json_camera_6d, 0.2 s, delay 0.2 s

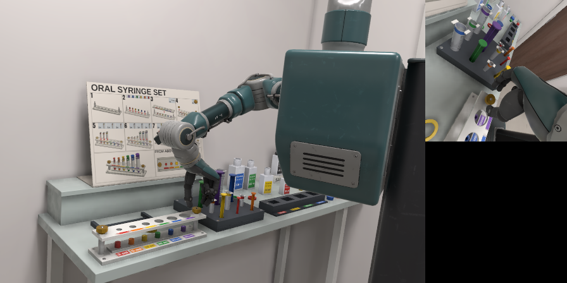R -41 170 1001, -10 99 14, 73 -2 68, 40, tips 15 19 124, 24 74 125, 7 74 125, -10 40 66, -22 39 59. Base. Camera 411, 10 -98 -15
{"arm": {"position": [-0.041, 0.170, 1.001], "rotation": [-0.675, -0.170, 0.718, 0.731, -0.021, 0.682], "gripper": 0.040, "thumb": [0.015, 0.019, 0.124], "index": [0.024, 0.074, 0.125], "middle": [0.007, 0.074, 0.125], "ring": [-0.010, 0.040, 0.066], "little": [-0.022, 0.039, 0.059]}, "base": [0.000, 0.000, 0.000]}

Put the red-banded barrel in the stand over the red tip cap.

{"arm": {"position": [0.000, 0.128, 1.042], "rotation": [-0.675, -0.168, 0.718, 0.731, -0.022, 0.682], "gripper": 0.022, "thumb": [0.015, 0.026, 0.124], "index": [0.024, 0.067, 0.125], "middle": [0.007, 0.065, 0.125], "ring": [-0.010, 0.040, 0.067], "little": [-0.021, 0.039, 0.059]}, "base": [0.000, 0.000, 0.000]}
